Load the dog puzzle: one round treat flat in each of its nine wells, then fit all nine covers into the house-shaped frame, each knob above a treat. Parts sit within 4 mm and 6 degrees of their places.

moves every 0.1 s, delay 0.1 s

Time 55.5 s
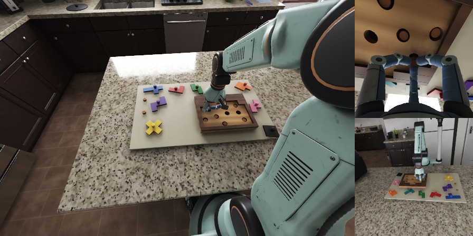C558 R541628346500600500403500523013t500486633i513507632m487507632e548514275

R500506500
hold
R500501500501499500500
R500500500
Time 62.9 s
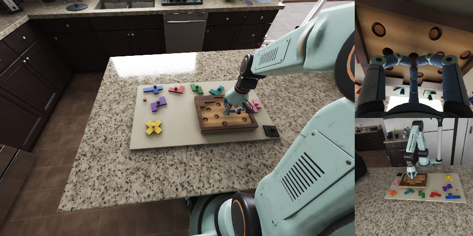C558 R564626340500600500403500523013t500486632i513507632m487507632e553512271

R500504500
R501508500
R501509500
R500508500
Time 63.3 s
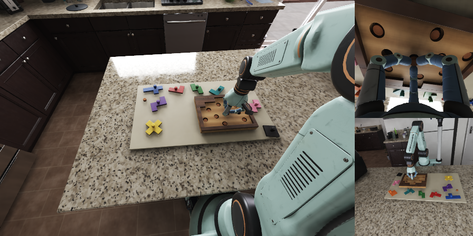C558 R564629340500600500403500523013t500486632i513507632m487507632e553512272

R500505500
hold
R500500499
hold
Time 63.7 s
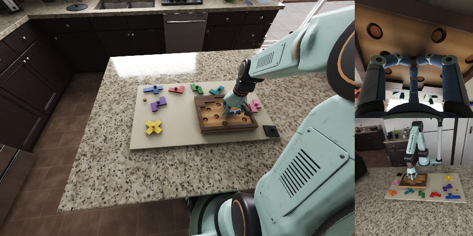C558 R564630340500600500403500523013t500486632i513507632m487507632e553513273

Ri495498497m505497497
R500501500t500501499i498499499m502499499
R500502500t500499500i501500500m499501500
Rt500496500i503502500m497502500
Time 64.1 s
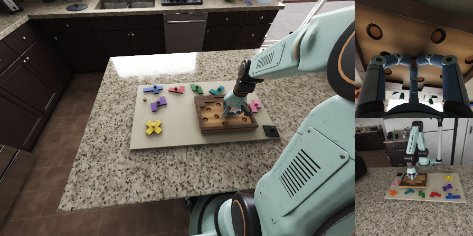C558 R564631340500600500403500523013t500486632i513507632m487507632e553513273

R500499500t500494500i505503500m495503500
R499492500t500494500i505503500m495503500
R496484500t500496500
R485477502
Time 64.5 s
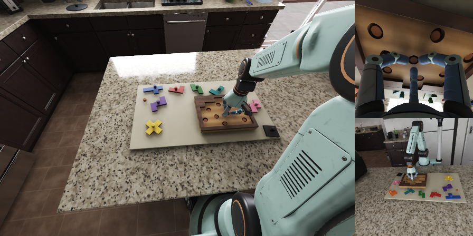C558 R563628340500600500403500523025t500479632i518510632m482510632e553513272

R471475505
R457482510i501501500
R447490513500501500500
R441495515
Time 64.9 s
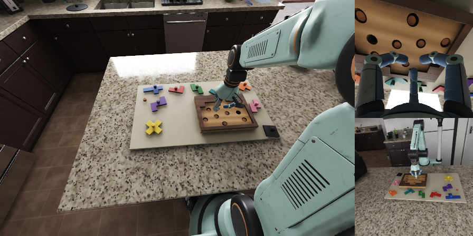C558 R548619343500600500403500524027t500478632i519510632m481511632e550511269

R439497515
R437499515
R438500515500501501500
R438501515
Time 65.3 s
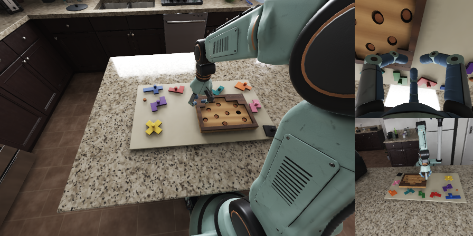C558 R521618350501600500403501524028t500478632i519511632m481511632e544514275

R439501515
R440501516
R441501516500501501500
R440502516
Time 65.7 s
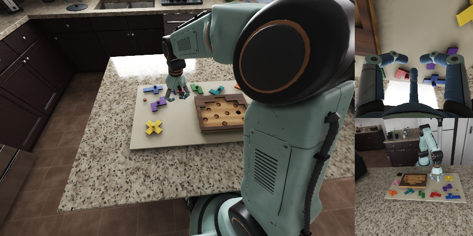C558 R495618356501600500403501525028t500478632i519511632m481511632e533521284

R440502515
R441503514
R441505515
R447511514501501501500
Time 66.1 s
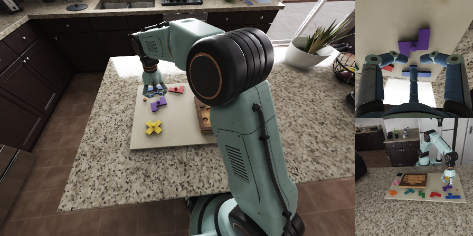C558 R468619363501600500403501526028t500478632i519511632m481511632e519533294

R458518512
R473521507
R488520503
R497512501500500501500
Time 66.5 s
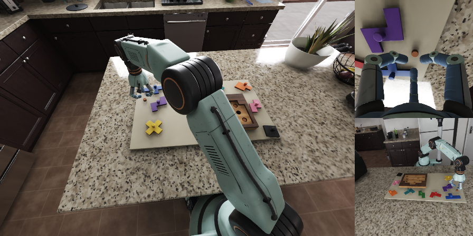C558 R453626367501600500404501527028t500478632i519511632m481511632e507548300

R500504500
hold
hold
R500507500
R501514501
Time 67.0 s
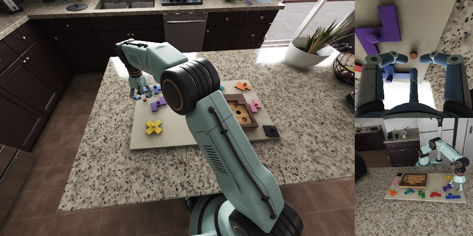C558 R452628367500600500404500527028t500478632i519511632m481511632e506549301

R501515501
R500512500
hold
R500502500
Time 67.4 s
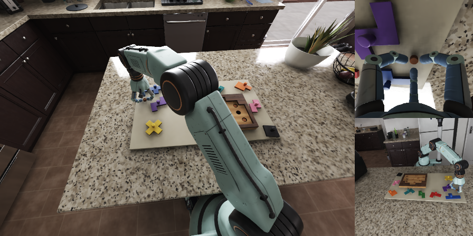C558 R452634367500600500404500527028t500478632i519511632m481511632e505551302

R500500500
hold
Rt500505500i496498500m504498500
R500500500
R500501500t500505500
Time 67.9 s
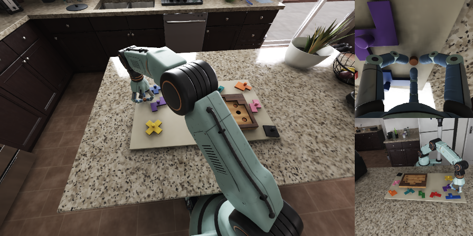C558 R452635367500600500404500527024t500481632i518510632m483510632e505551302

Rt500504500i496498500m504498500
Rt500503500i496498500m504498500
Rt500504500m504498500
Rt500499500i500499500m500500501
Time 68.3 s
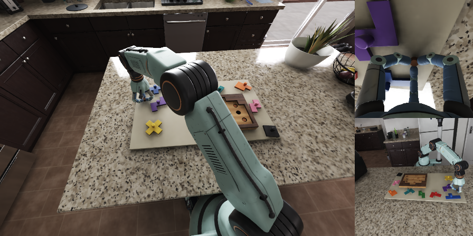C558 R452635367500600500404500527015t500485633i514508633m487508632e505551302

Rt500501498i497498498m502499498
R500500500t500502498i495497497m504497497
R500493499t500503498
R501485499
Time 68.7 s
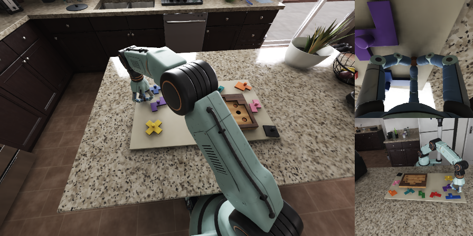C558 R452634367500600500404500527014t500485632i513507632m487507632e505551302

R507476498t500503498m505498497
R517472497
R534473493
R547479490
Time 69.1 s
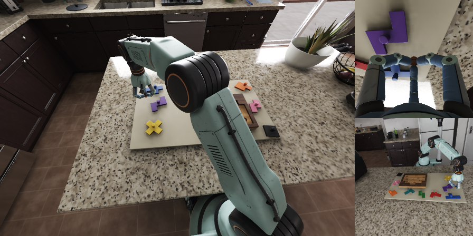C558 R458624366500600500404500527013t500485632i513507632m488507632e509545299

R553487489
R556495489t500504498i495497496m506496496
R557500489i494497496
R556501489t500505498
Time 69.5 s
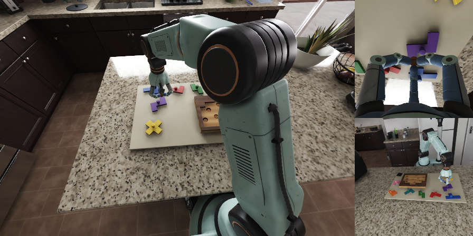C558 R481619361499600500404499527013t500485632i513507632m488507632e523529292

R556501488
R557501488i494496496m507496495
R557500489
R557499490
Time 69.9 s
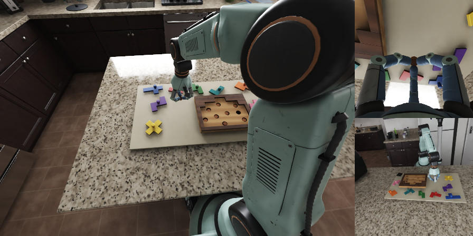C558 R507620356499600500404499527013t500486633i513507632m488507632e536520284

R557500490
R556500489
R557500488
R556500488
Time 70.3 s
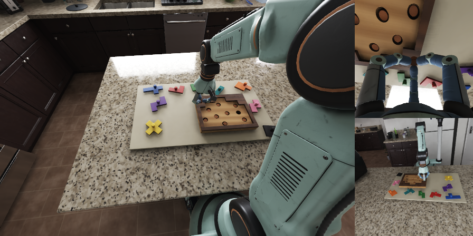C558 R532620351499600500404499527013t500485633i513507632m488507632e545515277

R556500488
R558499489500499499500
R558500489
R556501490
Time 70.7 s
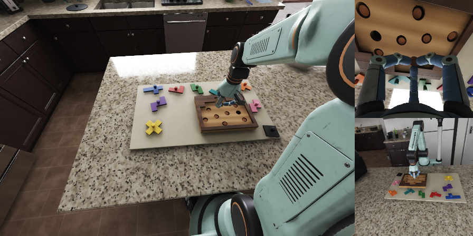C558 R558620345499600500403499526013t500485633i513507632m488507632e551512271

R548506492
R539511493
R525515496
R512515499
